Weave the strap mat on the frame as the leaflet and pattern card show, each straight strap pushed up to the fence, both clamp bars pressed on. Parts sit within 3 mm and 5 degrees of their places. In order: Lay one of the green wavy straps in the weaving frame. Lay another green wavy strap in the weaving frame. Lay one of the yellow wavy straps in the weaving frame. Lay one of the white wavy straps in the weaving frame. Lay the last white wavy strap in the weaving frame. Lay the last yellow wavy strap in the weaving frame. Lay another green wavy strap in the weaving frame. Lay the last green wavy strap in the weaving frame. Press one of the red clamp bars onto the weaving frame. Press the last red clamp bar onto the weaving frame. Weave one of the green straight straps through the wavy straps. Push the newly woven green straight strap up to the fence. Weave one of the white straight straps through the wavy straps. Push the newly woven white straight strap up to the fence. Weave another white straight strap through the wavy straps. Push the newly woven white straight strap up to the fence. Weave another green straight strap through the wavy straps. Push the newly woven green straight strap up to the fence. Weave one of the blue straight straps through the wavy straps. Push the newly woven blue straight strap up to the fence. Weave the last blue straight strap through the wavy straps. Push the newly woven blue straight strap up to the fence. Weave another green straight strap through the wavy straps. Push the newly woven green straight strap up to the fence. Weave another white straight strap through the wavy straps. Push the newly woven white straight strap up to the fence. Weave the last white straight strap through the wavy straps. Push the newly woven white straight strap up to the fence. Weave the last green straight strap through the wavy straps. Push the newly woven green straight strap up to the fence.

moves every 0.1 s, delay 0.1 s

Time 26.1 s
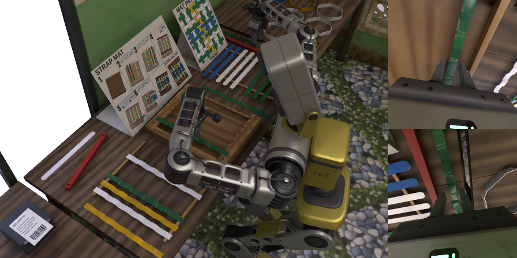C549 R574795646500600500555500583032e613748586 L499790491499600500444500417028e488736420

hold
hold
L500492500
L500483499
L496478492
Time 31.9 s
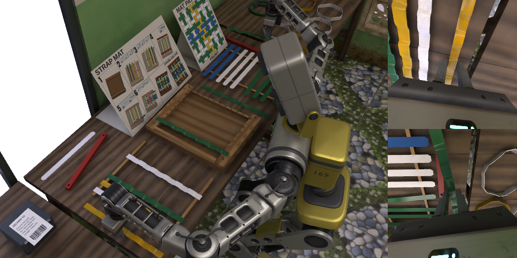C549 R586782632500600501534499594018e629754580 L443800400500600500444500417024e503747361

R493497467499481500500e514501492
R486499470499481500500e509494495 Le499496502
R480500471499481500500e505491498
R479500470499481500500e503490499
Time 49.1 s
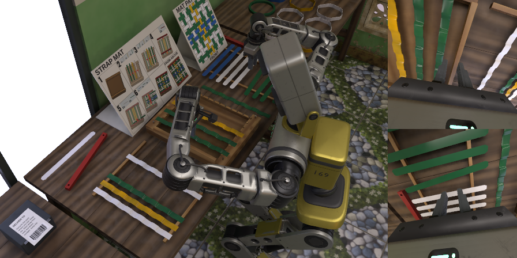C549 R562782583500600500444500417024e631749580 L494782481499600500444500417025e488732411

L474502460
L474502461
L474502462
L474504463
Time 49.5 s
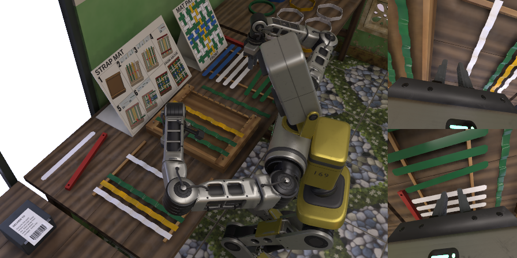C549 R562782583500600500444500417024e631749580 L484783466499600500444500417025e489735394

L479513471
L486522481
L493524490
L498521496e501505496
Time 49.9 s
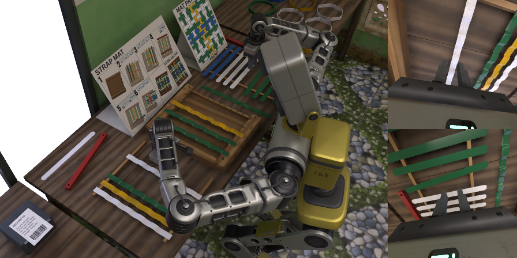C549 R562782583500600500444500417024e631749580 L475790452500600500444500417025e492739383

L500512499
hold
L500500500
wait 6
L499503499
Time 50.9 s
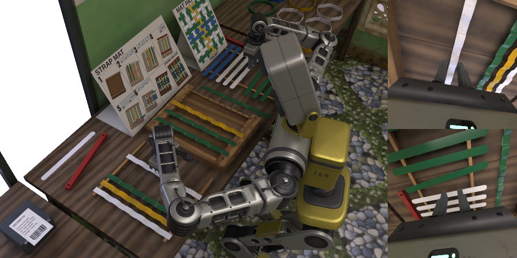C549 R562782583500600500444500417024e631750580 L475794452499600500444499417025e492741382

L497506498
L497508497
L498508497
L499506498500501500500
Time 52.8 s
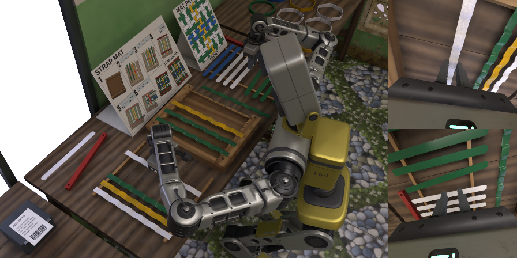C549 R562782583500600500444500417024e631750580 L474792450499600500444499417018e492740381

L513475521
L519485530
L524495534e494491530
L525501536e494492532
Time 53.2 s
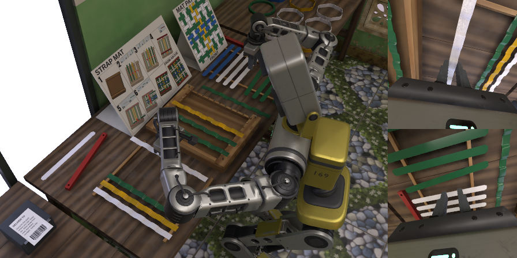C549 R562782583500600500444500417024e631750580 L480781461499600499444499417018e490736388

L524502537e495495534
L523501536e497496534
L522500534
L522499534
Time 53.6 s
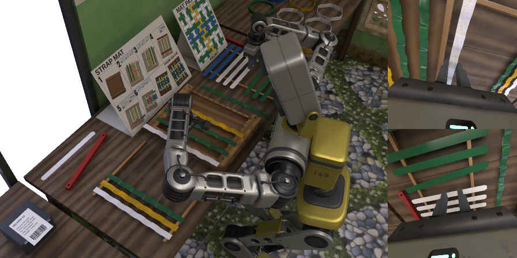C549 R562782583500600500444500417024e631749580 L490782476500600499444499417018e488733403

L523500534
L523500535
L523500536
L524501536e509496538
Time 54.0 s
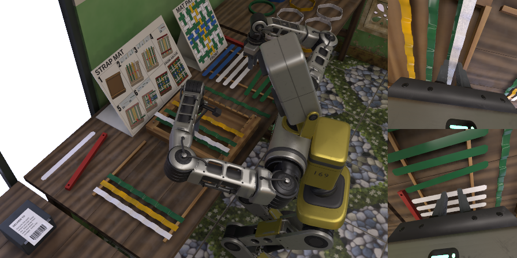C549 R562782583500600500444500417024e631749580 L499782489500600499444499417018e489732418

L525502537e512496538
L524501537e514498538
L524501536e516500537
L524499535e518499535
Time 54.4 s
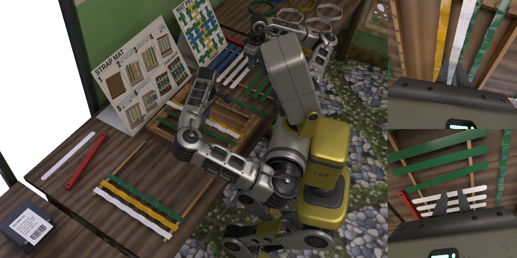C549 R562782583500600500444500417024e631749580 L510782506499600499444499417018e494731436

L523499533e519499534
L520502530
L516508525
L509513515
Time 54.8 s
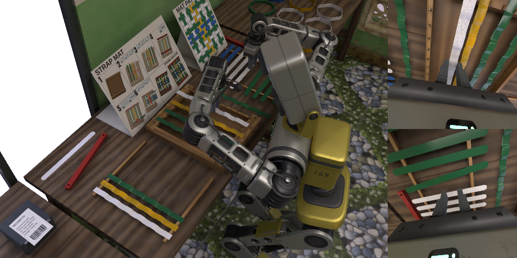C549 R562782583500600500444500417024e631749580 L520783521500600499444499417018e502731450

L503514506
L500509501
hold
hold
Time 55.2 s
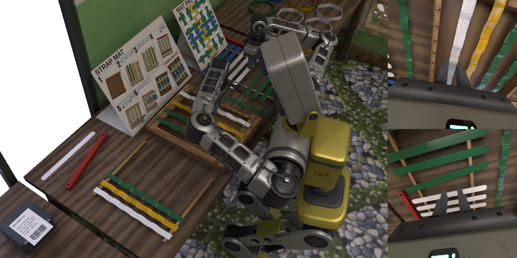C549 R562782583500600500444500417024e631749580 L522787524499600500444499417018e504734454

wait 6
L501502501
L502504502500499500500
L502505502
L501504501
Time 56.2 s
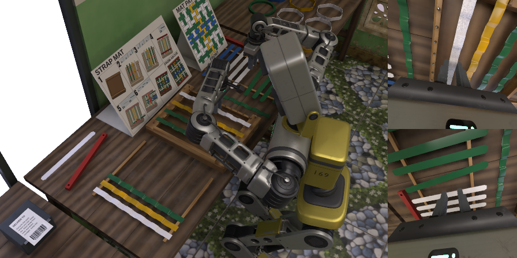C549 R562782583500600500444500417024e631749580 L522788524500600500444499417018e505734455

L501504500
L501504500
hold
hold
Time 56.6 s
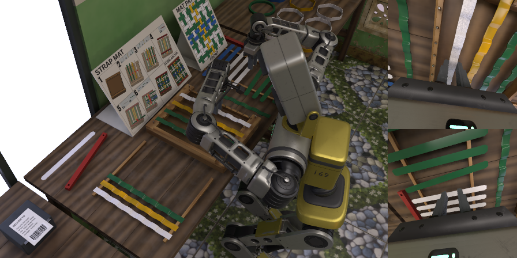C549 R562782583500600500444500417024e631749580 L522789525500600500444499417018e505735455

L500503499
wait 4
L500502500
hold
hold
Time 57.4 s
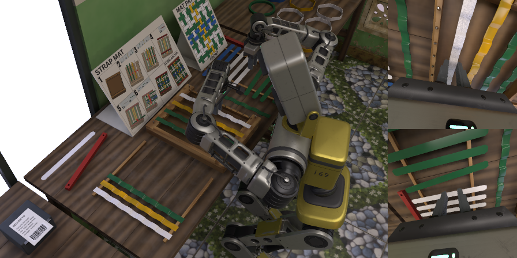C549 R562782583500600500444500417024e631749580 L522790524499600500444499417018e504735455

L500500500500500500500
hold
hold
hold
L500500500500500500514
L500500500500500500506
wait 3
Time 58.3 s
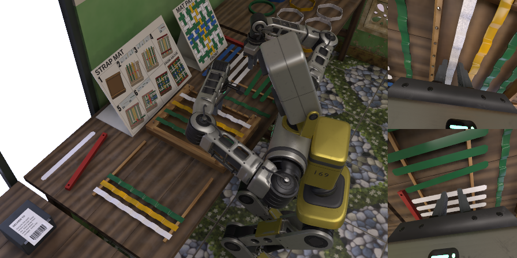C549 R562782583500600500444500417024e631749580 L522790524499600500444499417024e504735455

hold
L500492500
L499484499
L494480492
L486481482
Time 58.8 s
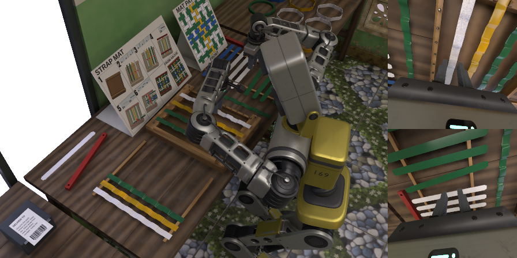C549 R562782583500600500444500417024e631749580 L522788524499600500444500417024e504733454

L478488471
L472496463
L470500460e478499459
L470501460499500499500e482499459
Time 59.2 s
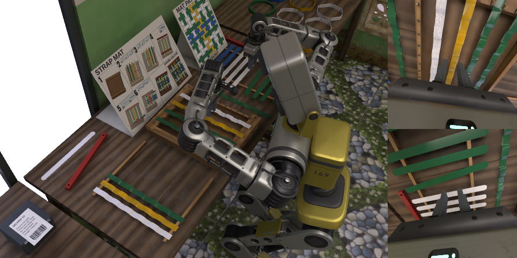C549 R562782583500600500444500417024e631749580 L514781513499600500444500417024e497731442

L470502461
L469502461
L470500460
L470500458
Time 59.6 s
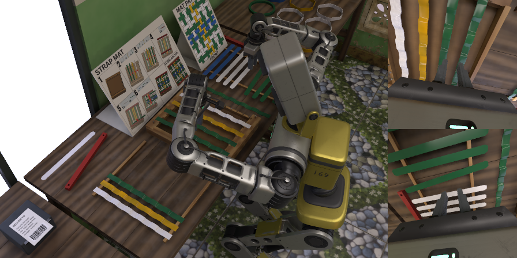C549 R562782583500600500444500417024e631749580 L502782498500600500444500417024e490732424

L470502458
L470504458e498503459
L470503459e501501460
L471500458
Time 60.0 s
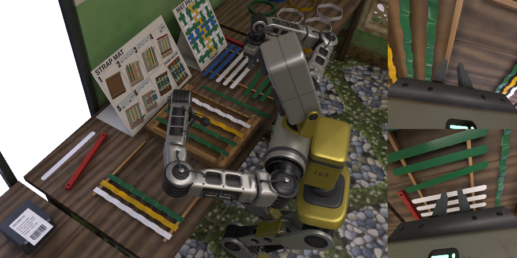C549 R562782583500600500444500417024e631749580 L487783477500600500444500417024e488734405

L471500459
L470500460
L468501461
L467502460
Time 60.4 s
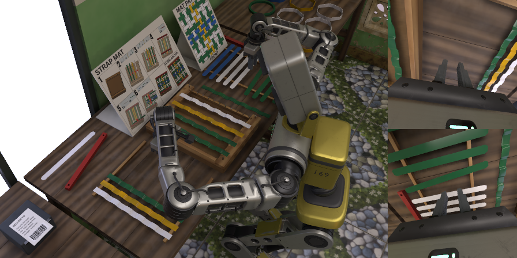C549 R562782583500600500444500417024e631749580 L476783461500600500444500417024e490736389

L468502460
L470501461e509501478
L470500461
L470501461
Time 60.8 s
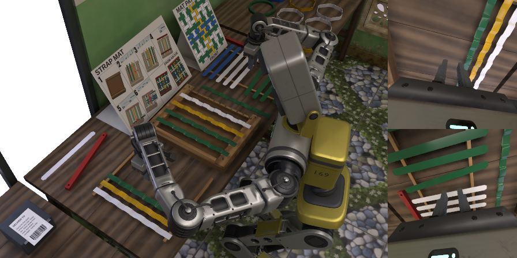C549 R562782583500600500444500417024e631749580 L461784442500600500444500417024e493738378

L470501460
L471502460
L478511468
L487522478
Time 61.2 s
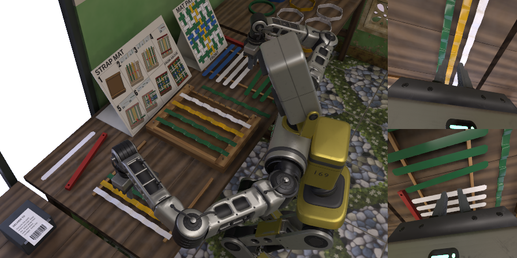C549 R562782583500600500444500417024e631749580 L448784424500600500444500417024e496740372

L494525489
L498521496e502504496
L500512500
L500504500
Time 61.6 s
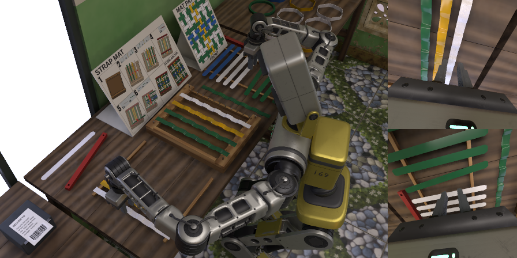C549 R562782583500600500444500417024e631749580 L444793418500600499444500417024e497744370

hold
hold
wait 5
L499502501
L498505502
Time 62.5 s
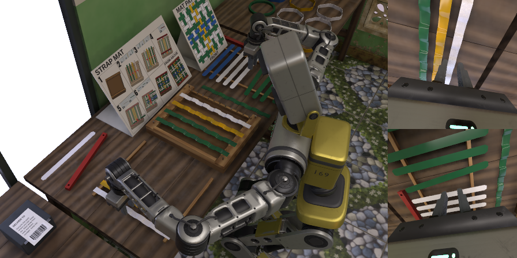C549 R562782583500600500444500417024e631748580 L444794418500600499444499417024e497743369

L499506502
L500506502
L500505501
L500504501
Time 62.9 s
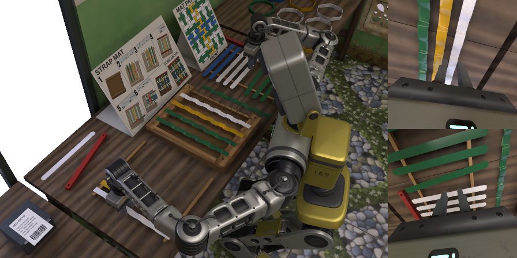C549 R562782583500600500444500417024e631748580 L444797419500600499444499417024e497744370

L500502500
hold
hold
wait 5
L500500500500500501489
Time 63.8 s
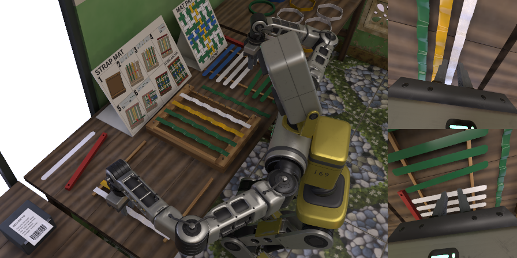C549 R562782583500600500444500417024e631748580 L444798419500600499444499417024e497745370

hold
hold
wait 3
L499492501
L499484501
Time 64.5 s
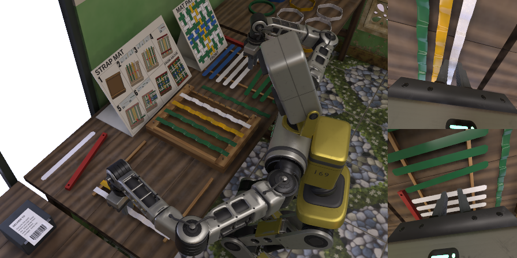C549 R562782583500600500444500417024e631748580 L444798419499600499444499417018e497745370

L500476501
L502473502
L508473510
L515478520
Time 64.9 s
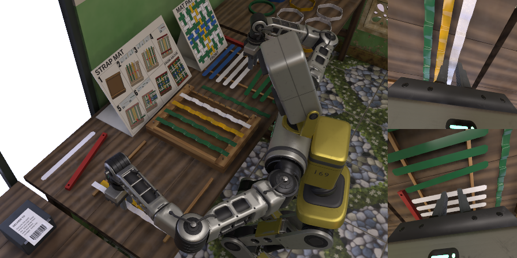C549 R562782583500600500444500417024e631748580 L444790419499600499444499417018e497742371

L520487529
L521497534500500499500e495494512
L523501537
L524500538
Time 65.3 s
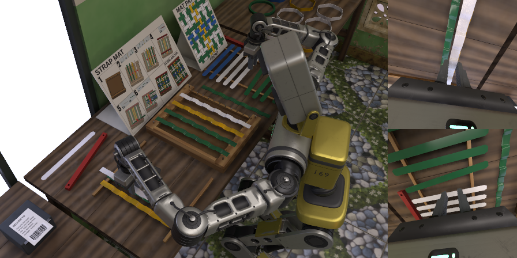C549 R562782583500600500444500417024e631749580 L452782431499600499444499417018e495739375

L523499537
L522500535
L523499534
L524499535e494494522
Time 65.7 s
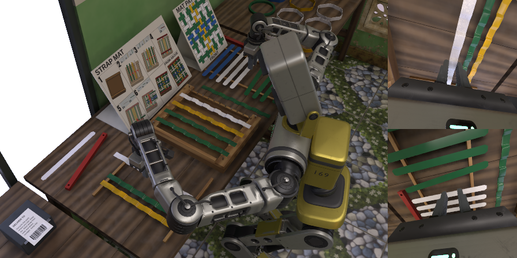C549 R562782583500600500444500417024e631749580 L461782445500600499444499417018e492738383

L525500536e494493525
L525501537e494495527
L524501537
L524501536
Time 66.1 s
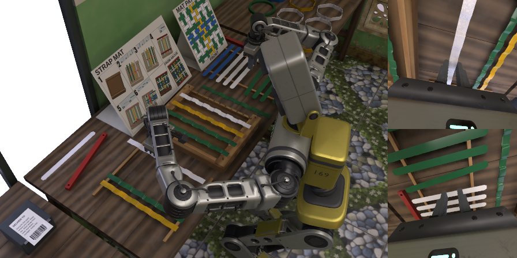C549 R562782583500600500444500417024e631748580 L472782463500600499444499417018e489735393

L524500536
L523500536
L524499535
L525499535e503494533
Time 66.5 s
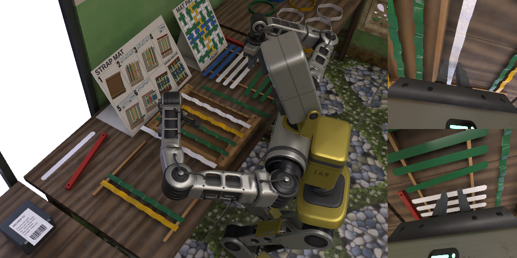C549 R562782583500600500444500417024e631748580 L481782477500600499444499417018e488735407

L524499535e505493534
L523499534
L520502530
L516506524
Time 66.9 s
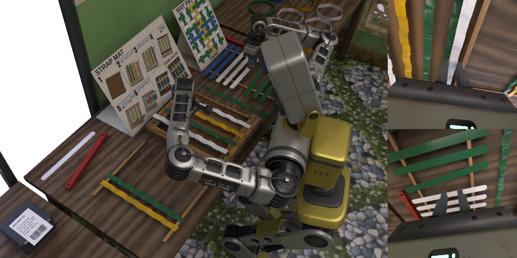C549 R562782583500600500444500417024e631748580 L493782494500600499444499417018e489733422

L509511514
L504514505
L501510500
hold
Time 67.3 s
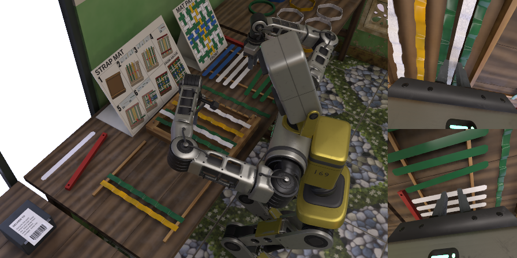C549 R562782583500600500444500417024e631748580 L498786501500600499444499417018e491735429

hold
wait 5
L500502500
L500504499
L500505499
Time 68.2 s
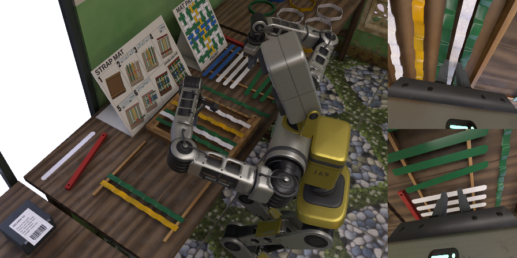C549 R562782583500600500444500417024e631748580 L498787500500600499444499417018e491735429

L500504499
L499504499
L499504500
L500503500
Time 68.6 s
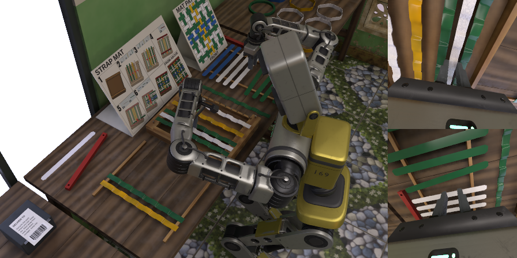C549 R562782583500600500444500417024e631748580 L498789500500600500444500417018e490736429

hold
hold
L500501500
L500502500
hold
hold
L500500500
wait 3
L500500500500500500515
L500501500500500500506
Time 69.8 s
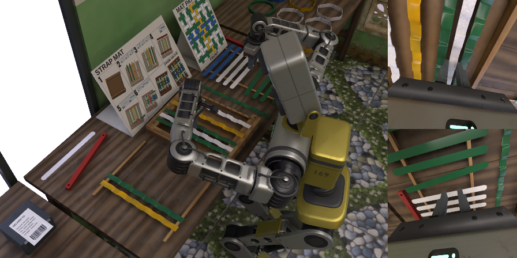C549 R562782583500600500444500417024e631748580 L498790500500600499444499417018e490737429

hold
hold
hold
hold
L500491500
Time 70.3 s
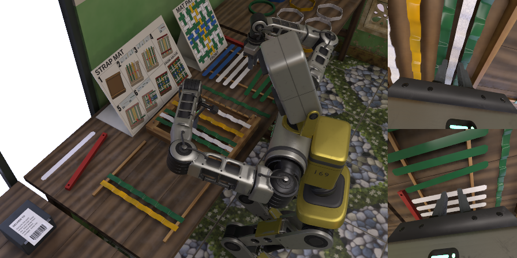C549 R562782583500600500444500417024e631748580 L498790500500600499444499417024e490737429

L499482499
L493479490
L485483479
L478491468
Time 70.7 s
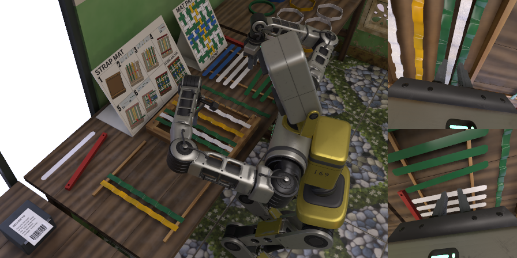C549 R562782584500600500444500417024e631748580 L496784498500600499444499417024e490734427

L474498461
L471500458e496501458
L470500458e498501459
L471500458e500503460
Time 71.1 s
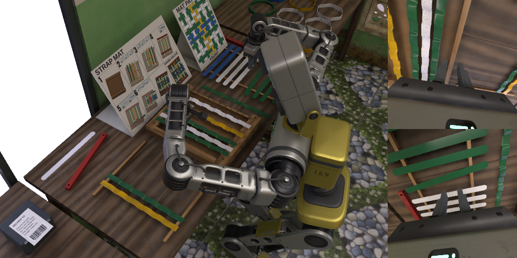C549 R562782583500600500444500417024e631749580 L485782483500600500444500417024e488734411

L472502457e502504462
L474502457
L475501457500500500500
L474501457
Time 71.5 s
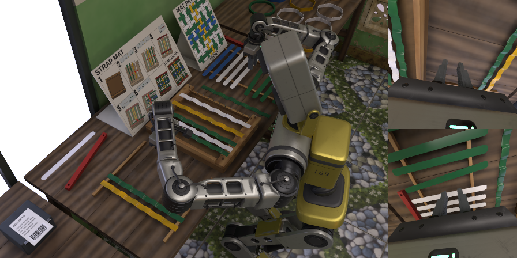C549 R562782583500600500444500417024e631748580 L473782464500600500444500417024e489736394

L473501457
L472501458
L471502459
L472504458e509502479
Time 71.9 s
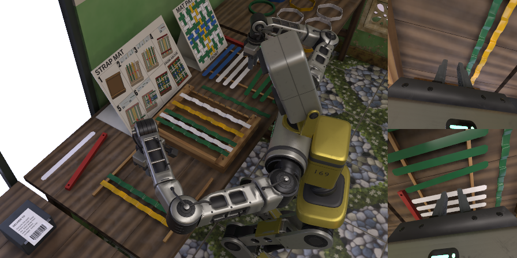C549 R562782583500600500444500417024e631748580 L462782445500600500444500417024e492739380

L473507458e510502480
L479515467
L486523479
L493524490
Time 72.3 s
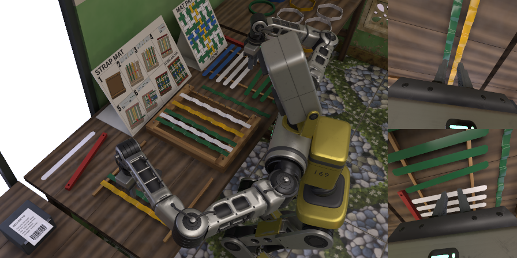C549 R562782583500600500444500417024e631749580 L452785429500600500444500417024e496741372

L498520496
L500512500
hold
hold
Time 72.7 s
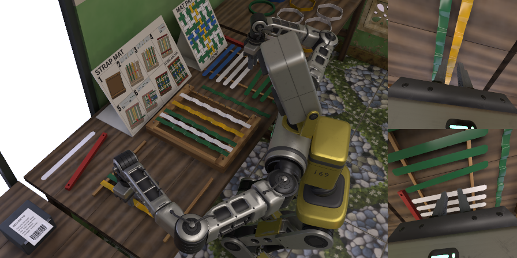C549 R562782583500600500444500417024e631749580 L449794425500600500444500417024e496744371

hold
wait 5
L499502501
L499505501
L499506501
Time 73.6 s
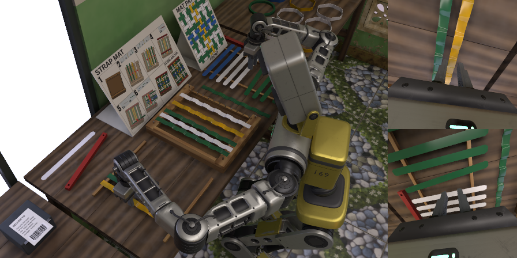C549 R562782583500600500444500417024e631749580 L449795426500600500444500417024e496744371

L500506501
L500505500
L500504500
hold
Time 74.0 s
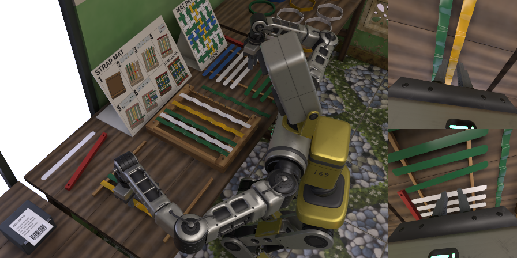C549 R562782583500600500444500417024e631749580 L449797426500600500444500417024e496745372

hold
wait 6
L500500500500500500489
hold
hold
